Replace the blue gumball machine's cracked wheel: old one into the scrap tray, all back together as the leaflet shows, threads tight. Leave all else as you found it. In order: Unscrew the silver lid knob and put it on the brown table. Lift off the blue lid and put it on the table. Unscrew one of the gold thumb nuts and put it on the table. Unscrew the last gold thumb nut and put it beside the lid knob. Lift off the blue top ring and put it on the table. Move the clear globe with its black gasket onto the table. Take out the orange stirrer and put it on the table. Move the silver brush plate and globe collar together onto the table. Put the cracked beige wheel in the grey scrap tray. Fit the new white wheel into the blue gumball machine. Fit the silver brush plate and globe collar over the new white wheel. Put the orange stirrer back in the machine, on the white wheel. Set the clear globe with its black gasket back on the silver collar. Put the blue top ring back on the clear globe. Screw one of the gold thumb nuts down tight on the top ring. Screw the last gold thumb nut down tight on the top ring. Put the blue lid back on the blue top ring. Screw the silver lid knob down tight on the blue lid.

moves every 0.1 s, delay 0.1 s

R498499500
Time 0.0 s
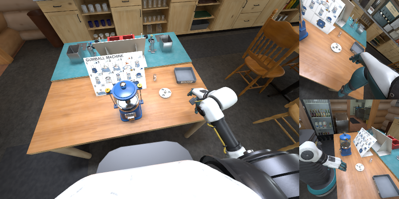C556 R562636331500600500487500599096t515488623i521606624m504606625r487607622l472604602e590616237 E492556

hold
Ri501500500r500489501l500498501
Ri502500500m501500500r500458494l502476507
Rm502500500r502436467l506446496
Rr503447447l507438468
Ri501500500r502475452l504460454
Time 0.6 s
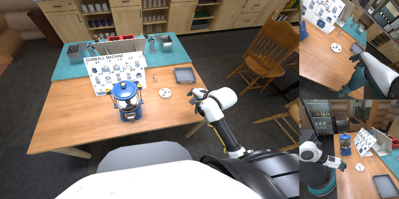C556 R562636331500600500487500599096t515488623i523605624m505606625r488565615l474579609e590616237 E492556

hold
Rl501500485
Rr500500498l501500497
R499495500500504500500l501500498
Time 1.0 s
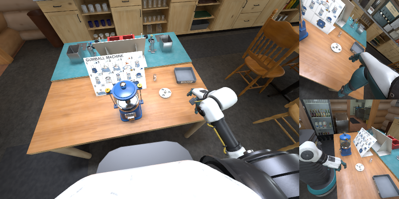C556 R562636331500600500487500599096t515488623i524605624m506606625r490540567l478539563e590616237 E492556

R499490500500511500500
R499484500500519500500r500500499l500500498
R498480500500525499500l500500498
R498479500500525499500
